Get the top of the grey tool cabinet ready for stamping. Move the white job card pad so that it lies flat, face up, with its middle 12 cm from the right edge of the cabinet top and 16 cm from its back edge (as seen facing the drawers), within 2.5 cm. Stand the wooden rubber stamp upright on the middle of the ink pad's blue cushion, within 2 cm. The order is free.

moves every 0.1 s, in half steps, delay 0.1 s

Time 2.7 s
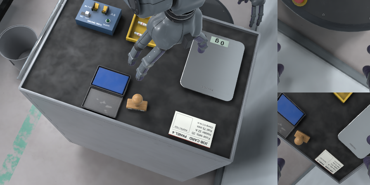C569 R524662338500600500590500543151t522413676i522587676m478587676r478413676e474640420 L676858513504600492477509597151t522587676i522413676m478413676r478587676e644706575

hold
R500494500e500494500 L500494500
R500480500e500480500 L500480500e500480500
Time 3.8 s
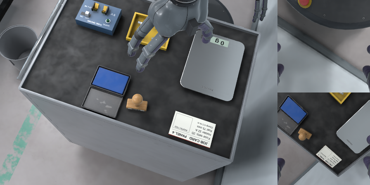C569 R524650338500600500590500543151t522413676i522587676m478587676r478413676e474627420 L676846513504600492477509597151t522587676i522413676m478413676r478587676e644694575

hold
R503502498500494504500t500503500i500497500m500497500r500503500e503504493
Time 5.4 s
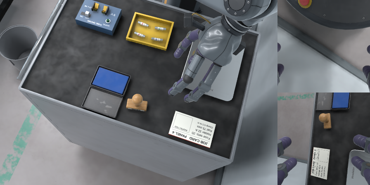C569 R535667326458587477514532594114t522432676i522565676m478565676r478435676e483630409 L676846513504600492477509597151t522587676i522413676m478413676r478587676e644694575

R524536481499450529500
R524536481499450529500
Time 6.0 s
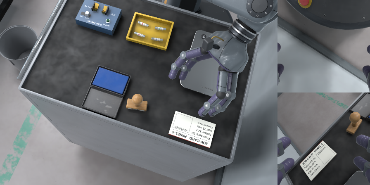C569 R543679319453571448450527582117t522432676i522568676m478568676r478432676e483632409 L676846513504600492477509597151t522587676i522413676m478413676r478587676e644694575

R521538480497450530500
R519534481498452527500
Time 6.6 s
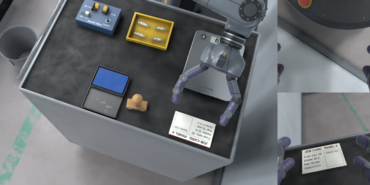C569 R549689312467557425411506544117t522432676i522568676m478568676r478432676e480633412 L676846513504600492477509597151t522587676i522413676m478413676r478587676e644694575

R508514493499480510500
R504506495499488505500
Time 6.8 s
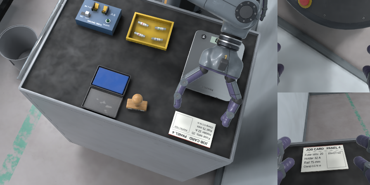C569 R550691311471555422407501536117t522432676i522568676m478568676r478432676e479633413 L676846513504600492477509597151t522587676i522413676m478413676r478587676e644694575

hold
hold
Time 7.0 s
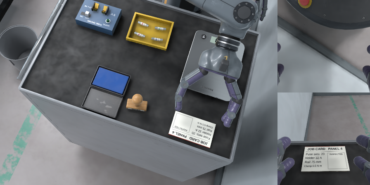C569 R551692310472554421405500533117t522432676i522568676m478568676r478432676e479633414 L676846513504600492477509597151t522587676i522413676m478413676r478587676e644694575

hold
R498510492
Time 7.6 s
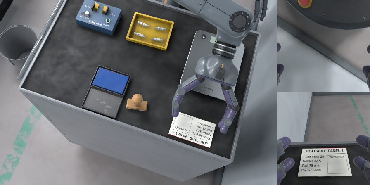C569 R549697306472554421406500533117t522432676i522568676m478568676r478432676e479634413 L676846513504600492477509597151t522587676i522413676m478413676r478587676e644694575

R489540478
R492536486
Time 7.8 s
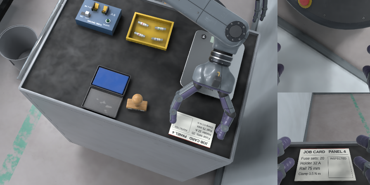C569 R548701303473555421405500532117t522432676i522568676m478568676r478432676e480635412 L676846513504600492477509597151t522587676i522413676m478413676r478587676e644694575

R499530494
R501520497
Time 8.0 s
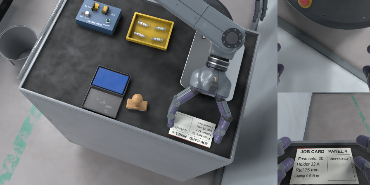C569 R547706301473555421405500532117t522432676i522568676m478568676r478432676e481637411 L676846513504600492477509597151t522587676i522413676m478413676r478587676e644694575

R500514500
hold
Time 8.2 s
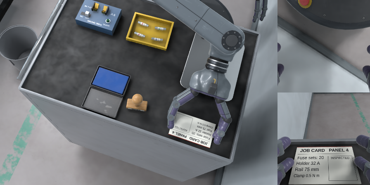C569 R547707301473555421405500532117t522432676i522568676m478569675r478431676e482637411 L676846513504600492477509597151t522587676i522413676m478413676r478587676e644694575

hold
hold
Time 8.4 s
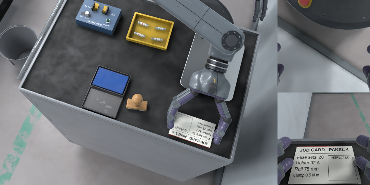C569 R547707301473555421405500532117t522432676i522568676m478570675r478430675e482637411 L676846513504600492477509597151t522587676i522413676m478413676r478587676e644694575

R497508507500504500500m500497501r500502501
R493508516500508500500e501494497
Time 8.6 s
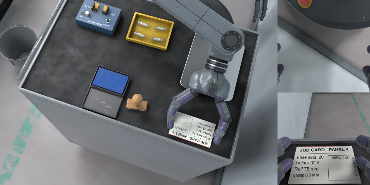C569 R547707301473555421405500532117t522432676i522568676m478570675r478430675e482637411 L676846513504600492477509597151t522587676i522413676m478413676r478587676e644694575

R488508526502512499500m500497501r500503501
R482508536502518499500r500505501
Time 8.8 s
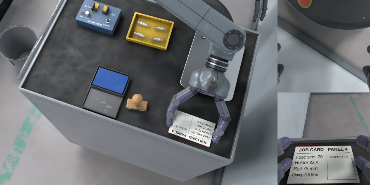C569 R546707303470554421406500535117t522432676i522568676m478569676r478428675e482637411 L676846513504600492477509597151t522587676i522413676m478413676r478587676e644694575

R476508545502526499500m500498501
R472508547502532499500r500506501
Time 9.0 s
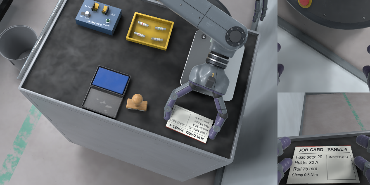C569 R543707309463554425411500545117t522432676i522568676m478568676r478428676e482637411 L676846513504600492477509597151t522587676i522413676m478413676r478587676e644694575

R468508547503536498500r500507501
R462508549505538497500r500508501
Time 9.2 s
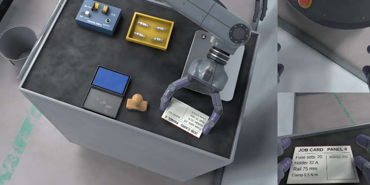C569 R540707314454555431417500556117t522432676i522568676m478568676r478428675e482637410 L676846513504600492477509597151t522587676i522413676m478413676r478587676e644694575

R453508549505538497500
R446508554504536495500r500509501
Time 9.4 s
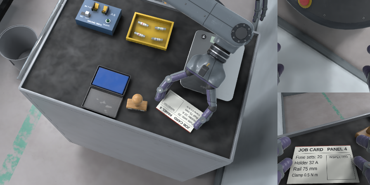C569 R536707318447556436423500564117t522432676i522568676m478568676r478429675e483637410 L676846513504600492477509597151t522587676i522413676m478413676r478587676e644694575

R438508560506534494500m500499500
R435508570508528493500r500510501
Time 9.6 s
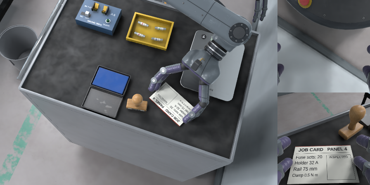C569 R530707324441558444432500573117t522432676i522568676m478567676r478429675e482637411 L676846513504600492477509597151t522587676i522413676m478413676r478587676e644694575

R436508576507518491500r500510502
R442508579507506491500m500499500
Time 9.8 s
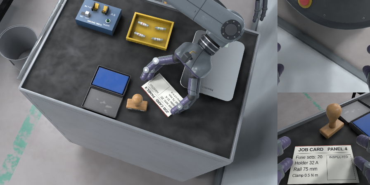C569 R524707332438561451438500579117t522432676i522568676m478568676r478430675e478635414 L676846513504600492477509597151t522587676i522413676m478413676r478587676e644694575

R449508575508490493500m500500501r500510502
R455508569508478493500m500500501
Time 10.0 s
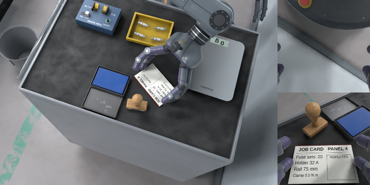C569 R517707342441564451436500577117t522432676i522568676m478568676r478430676e471627426 L676846513504600492477509597151t522587676i522413676m478413676r478587676e644694575

R461508559506470494500m500499500r500510501
R464508549505466497500r500510501e464438603
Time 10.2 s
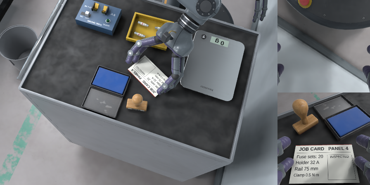C569 R514707346446566447430500572117t522432676i522568676m478569676r478431676e468623431 L676846513504600492477509597151t522587676i522413676m478413676r478587676e644694575

R462508542505464497500m500498500
R455508534503464498500
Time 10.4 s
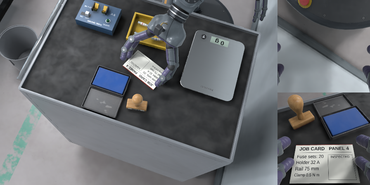C569 R510707352457568440419500559117t522432676i522568676m478570675r478432676e463613448 L676846513504600492477509597151t522587676i522413676m478413676r478587676e644694575

R445508533502464499500m500497501
R434508533502464499500m500496501
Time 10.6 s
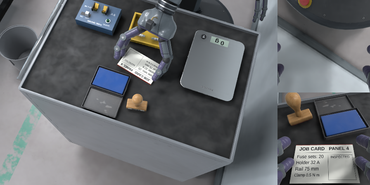C569 R505707355465568435412500548117t522432676i522568676m478570675r478432676e462605459 L676846513504600492477509597151t522587676i522413676m478413676r478587676e644694575

R417508533502466499500
R406508533500472500500
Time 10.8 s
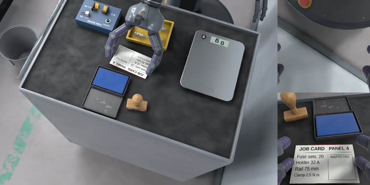C569 R497707358474568431407500536117t522432676i522568676m478570675r478432676e464597471 L676846513504600492477509597151t522587676i522413676m478413676r478587676e644694575

R400508535498482501500m500496501
R399508533498490501500
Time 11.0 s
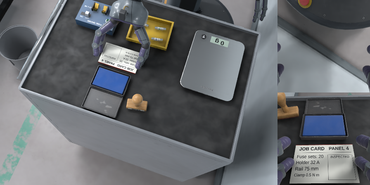C569 R490707361478567430405500530117t522432676i522568676m478570675r478432676e466593476 L676846513504600492477509597151t522587676i522413676m478413676r478587676e644694575

R401510529498496501500m500496501r500509501
R402510524496500500500e508506551
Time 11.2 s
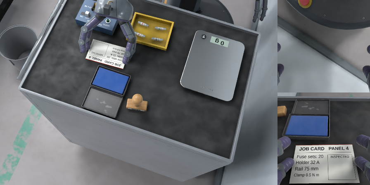C569 R477707365480566428404500527117t522432676i522568676m478569676r478431676e470587484 L676846513504600492477509597151t522587676i522413676m478413676r478587676e644694575

R412510513494502501500m500496501e498528550
R423510500494504501500e492540537
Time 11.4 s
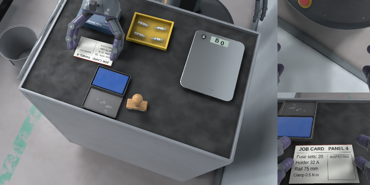C569 R470707366480565427404500527117t522432676i522568676m478569676r478431676e470588487 L676846513503600492477509597151t522587676i522413676m478413676r478587676e644694575

R440510485494506501500e487548524
R457510472494506501500
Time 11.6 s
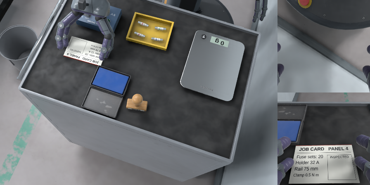C569 R461707365477563425404500529117t522432676i522568676m478569676r478431676e469594493 L676846513504600492477509597151t522587676i522413676m478413676r478587676e644694575

R474510469494506501500r500510501
R483510475m500495502
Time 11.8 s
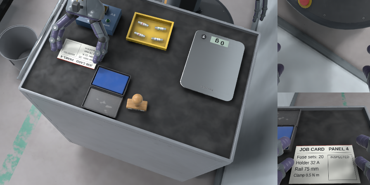C569 R459707363476561425405500531117t522432676i522568676m478570675r478432676e468596492 L676846513504600492477509597151t522587676i522413676m478413676r478587676e644694575

R491510485m500494502
Rm500493502
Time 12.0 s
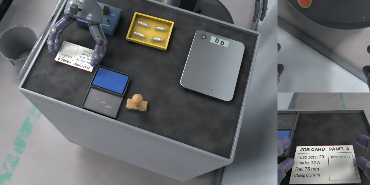C569 R458707361475561425405500532117t522432676i522568676m478571676r478433676e467598491 L676846513504600492477509597151t522587676i522413676m478413676r478587676e644694575

Rm500492501
Rm500491501r500508501
R497508495r500507501
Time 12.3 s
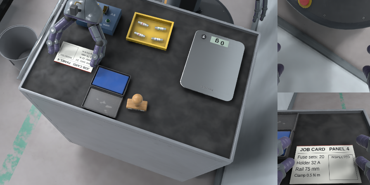C569 R457707361475561425405500532117t522432676i522568676m478571676r478433676e467598491 L676846513504600492477509597151t522587676i522413676m478413676r478587676e644694575

R497502495m500490502
R497494495m500490502r500507502
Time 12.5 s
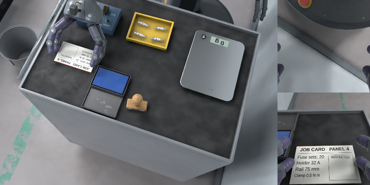C569 R457707360475561425405500532117t522432676i522568676m478571676r478433676e467597491 L676846513504600492477509597151t522587676i522413676m478413676r478587676e644694575

R498480497m500490502
R505466497
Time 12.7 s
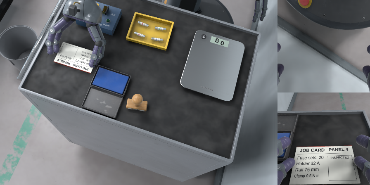C569 R457706360475561425405500532117t522432676i522568676m478566677r478435676e467597491 L676846513504600492477509597151t522587676i522413676m478413676r478587676e644694575

R518452491498496501500m500500499r500498500
R532446483498490501500m500505499r500494499
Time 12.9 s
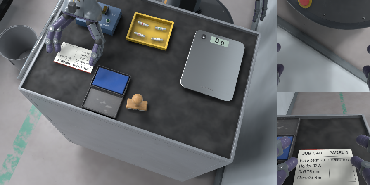C569 R459700359476560424405500531117t522432676i522568676m478561677r478439677e470591491 L676846513504600492477509597151t522587676i522413676m478413676r478587676e644694575

R554454470497484499500m500507498r500493498
R571466459496482500500m500505499r500495499
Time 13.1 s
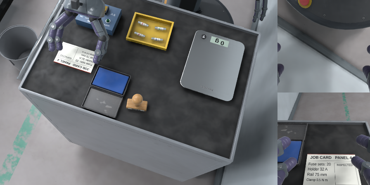C569 R462695357479560423404500527117t522432676i522568676m478564677r478435677e471589490 L676846513504600492477509597151t522587676i522413676m478413676r478587676e644694575

R578478455496480500500
R583484455497480499500
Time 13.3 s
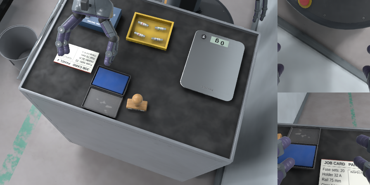C569 R471692352484559421402501520117t522432676i522568676m478568676r478432676e471587488 L676846513504600492477509597151t522587676i522413676m478413676r478587676e644694575

R584486457497480499500
R583486455496480500500
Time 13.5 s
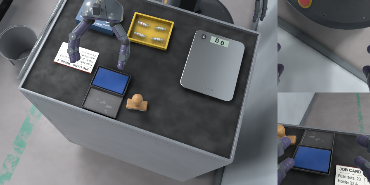C569 R483690346492558419401501511117t522432676i522568676m478568676r478432676e470587482 L676846513504600492477509597151t522587676i522413676m478413676r478587676e644694575

R577488458496482500500
R571490462497482499500
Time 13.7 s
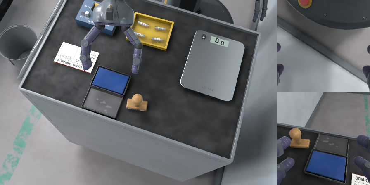C569 R492689341497557418400501504117t522432676i522568676m478568676r478432676e468589478 L676846513504600492477509597151t522587676i522413676m478413676r478587676e644694575

R559490467497484499500
R551490472498488501500
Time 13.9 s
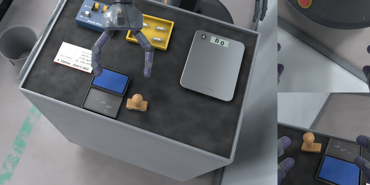C569 R499688337502556417400501497117t522432676i522568676m478568676r478432676e468589474 L676846513504600492477509597151t522587676i522413676m478413676r478587676e644694575

R539494479498490501500
R528496485e499500479
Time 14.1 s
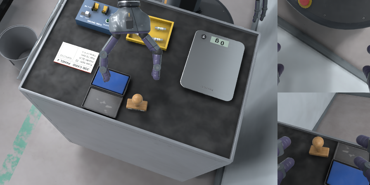C569 R503687335505556417400500494117t522432676i522568676m478568676r478432676e468589471 L676846513504600492477509597151t522587676i522413676m478413676r478587676e644694575

R515496493499496498500
hold
